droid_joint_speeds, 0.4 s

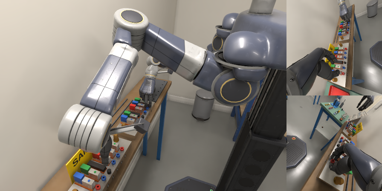R joints 51 44 -78 97 76 -83 -57, 401 -93 45, 0 0 -100, -8 100 0, 19, tips 15 30 124, 24 64 126, 6 64 125, -10 40 61, -22 40 55. L joints 5 108 107 97 -90 -105 -152, 368 394 179, 0 0 -100, -57 82 0, 27, tips 15 -26 124, 24 -67 125, 6 -67 125, -10 -40 66, -21 -39 59. Torso joints 679. Base. Camera 156 661 581, 30 -80 -52, -93 -36 2

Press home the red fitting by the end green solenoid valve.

[-0.11, 0.13, 0.15, 0.07, 0.10, -0.10, 0.16, 0.80, 0.000, 0.000, 0.000, 0.000, 0.000, 0.000, 0.000, 0.000, 0.000, 0.000, -0.001, 0.005, 0.002, -0.001, 0.009, 0.00, 0.00, 0.00, 0.00, 0.00, 0.00, 0.00, 0.72, 0.000, 0.000, 0.000, 0.000, 0.000, 0.000, 0.000, 0.000, 0.000, 0.000, 0.000, 0.000, 0.000, 0.000, 0.000, 0.000, 0.000, 0.000, 0.000]
